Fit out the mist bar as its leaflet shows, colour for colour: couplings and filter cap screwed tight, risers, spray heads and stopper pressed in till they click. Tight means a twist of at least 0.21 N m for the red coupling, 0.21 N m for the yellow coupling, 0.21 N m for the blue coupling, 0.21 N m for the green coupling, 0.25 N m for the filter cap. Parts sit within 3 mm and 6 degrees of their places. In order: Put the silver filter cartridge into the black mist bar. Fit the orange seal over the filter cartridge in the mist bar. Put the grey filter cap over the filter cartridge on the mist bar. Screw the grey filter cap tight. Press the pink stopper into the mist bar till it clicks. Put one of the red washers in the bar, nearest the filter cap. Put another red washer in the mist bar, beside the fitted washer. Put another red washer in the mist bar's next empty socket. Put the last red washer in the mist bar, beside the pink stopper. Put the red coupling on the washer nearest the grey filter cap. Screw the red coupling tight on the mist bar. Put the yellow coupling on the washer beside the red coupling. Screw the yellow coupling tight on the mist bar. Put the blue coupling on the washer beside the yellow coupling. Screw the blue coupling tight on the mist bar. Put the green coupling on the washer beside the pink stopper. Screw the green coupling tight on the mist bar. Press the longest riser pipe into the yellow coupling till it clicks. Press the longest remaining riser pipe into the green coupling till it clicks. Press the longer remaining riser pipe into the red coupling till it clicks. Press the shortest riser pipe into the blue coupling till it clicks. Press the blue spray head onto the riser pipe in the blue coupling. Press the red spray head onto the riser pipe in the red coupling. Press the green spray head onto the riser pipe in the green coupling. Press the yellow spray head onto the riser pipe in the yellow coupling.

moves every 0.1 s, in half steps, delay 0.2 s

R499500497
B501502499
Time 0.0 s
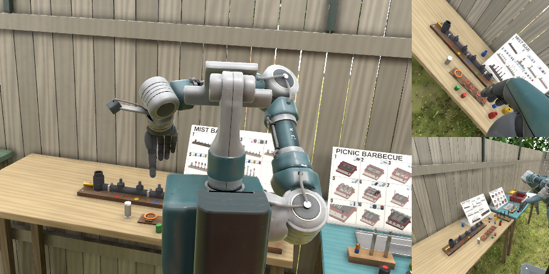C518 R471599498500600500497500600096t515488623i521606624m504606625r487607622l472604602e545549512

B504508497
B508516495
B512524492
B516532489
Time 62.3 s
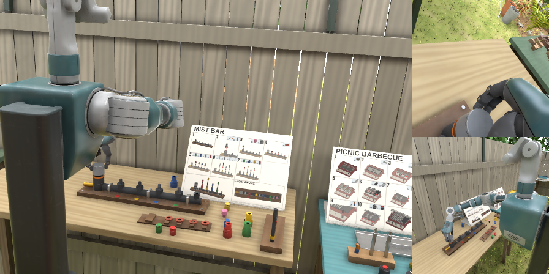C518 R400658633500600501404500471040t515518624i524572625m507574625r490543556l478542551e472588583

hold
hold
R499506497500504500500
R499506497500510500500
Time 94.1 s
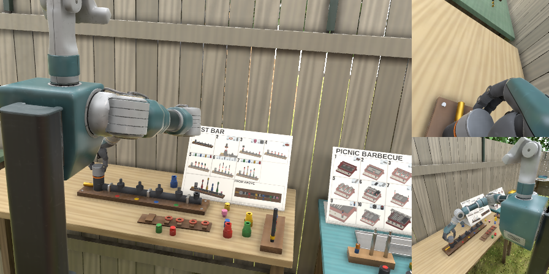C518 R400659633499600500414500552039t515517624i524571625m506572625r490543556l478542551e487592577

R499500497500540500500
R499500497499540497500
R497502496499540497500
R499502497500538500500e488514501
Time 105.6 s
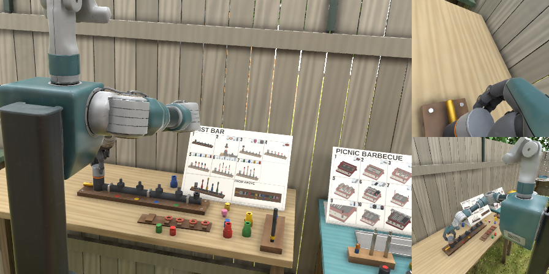C518 R400660634500600500448500585040t515518624i524573625m506573625r490543556l478542551e486589578

R497500496498538499500
R497500496499540497500
R495500497499540497500
R495500497500540500500
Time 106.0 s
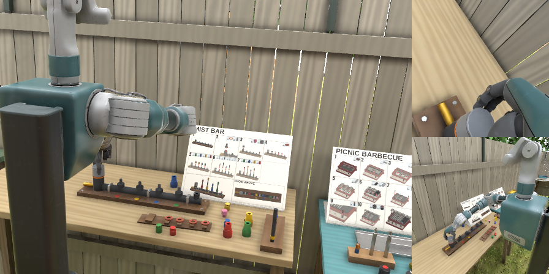C518 R400660634499600500473500596040t515518624i524573625m506573625r490543556l478542551e483592578

R496500496500538500500t504519496
R497500496500538500500
R495500497498540499500e465508507
R495500497498540499500e462506508
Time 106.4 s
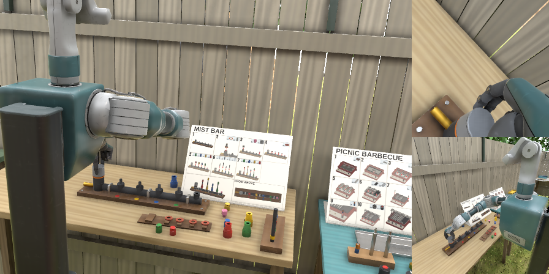C518 R400660634500600500501500600039t515519624i524573625m506573625r490543556l478542551e477596579

R495500497498538499500e462508505
R495500497500538500500e462512503
R495500497500540500500
R495500497498540499500
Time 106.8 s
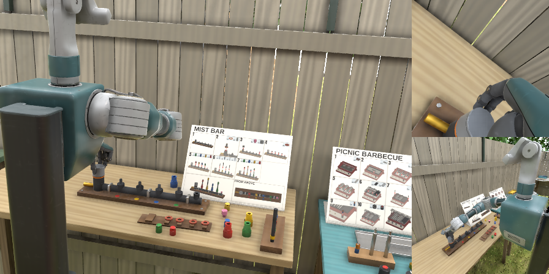C518 R400660634500600500528500596039t516518624i524573625m506573625r490543556l478542551e471598580

R495500497498540499500e459522497
R495500497498538499500
R495500497500538500500
R495500497500536500500
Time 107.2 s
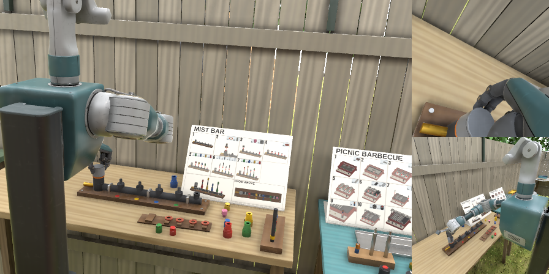C518 R400660634500600500554500584039t516518624i524573625m506573625r490543556l478542551e463601580

R495500497498534499500
R495500497498526499500
R495500497498518499500
R495500497500512500500
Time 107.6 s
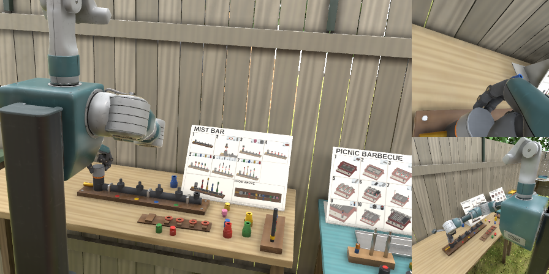C518 R400660634500600501574499567039t516519624i524573625m506573625r490543556l478542551e456604580

hold
hold
Rt502513498i499494499m500493498
Rt500504500i500498500m500498500
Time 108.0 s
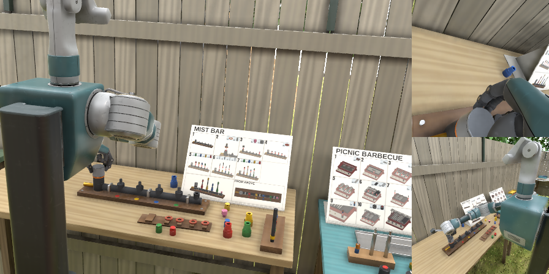C518 R400660634501600501580499560039t516519624i524573625m506574625r490543556l478542551e453604580

Rt500499500i500501500m500501500
Rt500499500i500501500m500501500
Rt500498500i500502500m500501500
Rt501497500i500502500m500502500
Rt500494500i500507500m500506500r500499502l500499501
Rm500507499r500500504l500498504
Rr500499503l501498506
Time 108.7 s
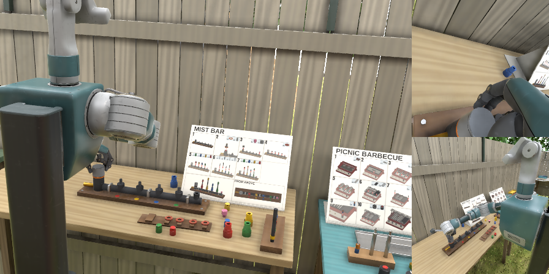C518 R400660634500600501580499560045t515516624i524576626m506577626r490543556l478542551e453604580

Rm500502500r500498506l500500504
Rr500499504l500500502
Rm500499500r500500504l500500502
Rr500500502
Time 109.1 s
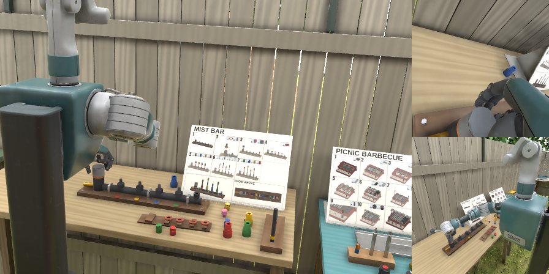C518 R400660634500600500580500560056t515511624i524582626m506583625r490541560l478540556e453604580

Rr500500502
Rl500500502
R501498498500496500500r500500502
R501498498500484500500
R501498498500468500500l501499501
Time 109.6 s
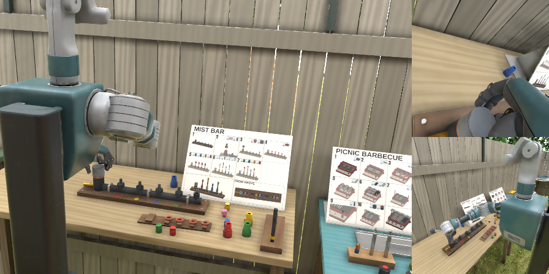C518 R400660633500600500580500560056t515511624i524582626m506582625r490541565l478540558e453604580

R499498497500448500500e550484503
R499498497500430500500e566478502
R501500498500416500500e579476499
R501500498499408502500e584476493
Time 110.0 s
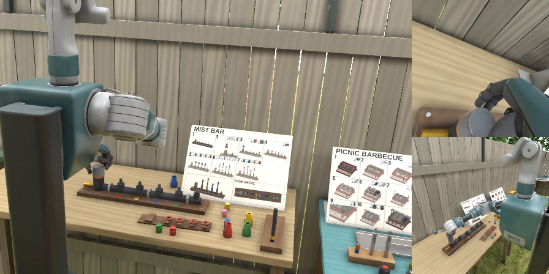C518 R400660634500600500560500580056t515511624i524582626m506582625r490541566l479539560e459603580

R500500496499406502500e583474490
R499498497500404500500e575470489
R499498497500404500500e564468489
R498498499499406502500e551464492
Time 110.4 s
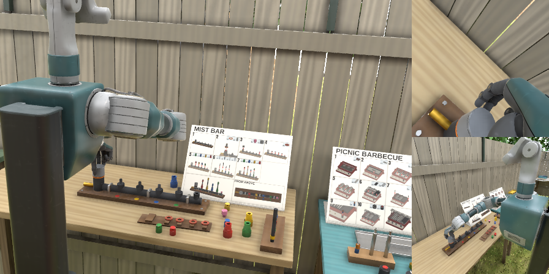C518 R400660633501600500499500600056t515511624i524582626m506582625r490541566l479539560e475597579

R498500499499414502500e535462497
R498498499499422502500e515452505
R498498499499428502500e503456508
R497498501499434502500
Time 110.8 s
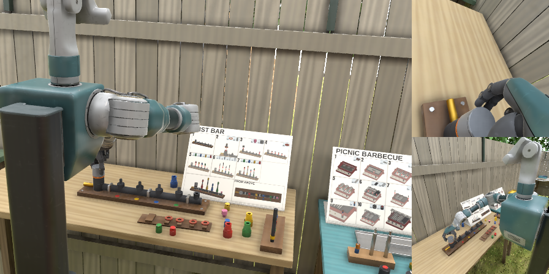C518 R400661633501600500439501579056t515511624i524582626m506582625r490541566l479539560e486590578

R497500501499438502500
R497498501502436501500e488542496
R496498498502428501500e477570493
R497500496500422500500e459564497
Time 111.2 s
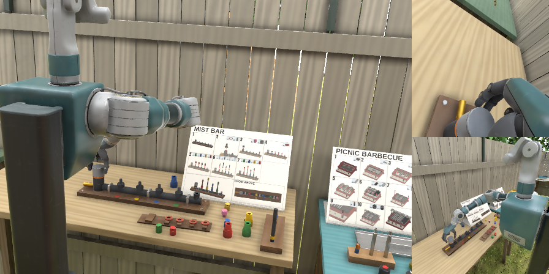C518 R400660633501600500410501543056t515511624i524582626m506582625r490541566l479539560e485585579

R497500496500416500500e435540510
R496500498500412500500e416514520
R495500497500422500500
R496498498500442500500
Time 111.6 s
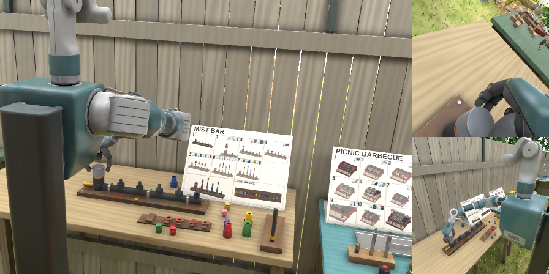C518 R400660633500600500401500488056t515511624i524582626m506582625r490541566l479539560e478596579

R499498497500468500500
hold
hold
hold
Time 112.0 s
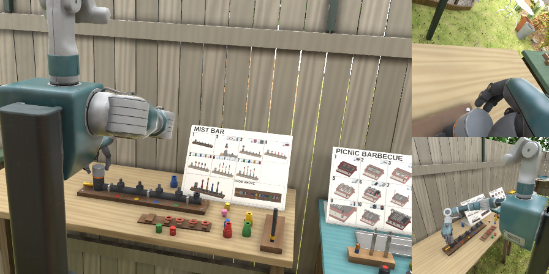C518 R400660633499600500411499454056t515511624i524582626m506582625r490541566l479539560e465596582

Rt500503500i499498500m500498500
Rt500505500i499495500m500495500
Rt500505500
Rt500505500i500495500m500495500
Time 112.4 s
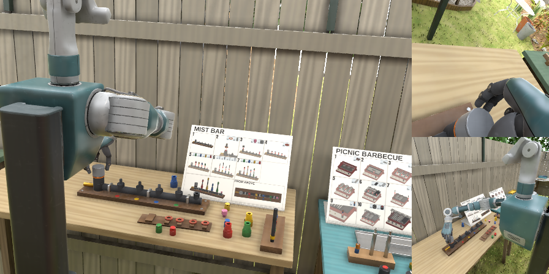C518 R400660633500600500411499455054t515512624i524581626m506582625r490541566l479539560e464596582

Rt500504500i500495500m500495500
Rt500499500i500495500m500495500
Ri500495500m500495500
Ri500498500m500495500
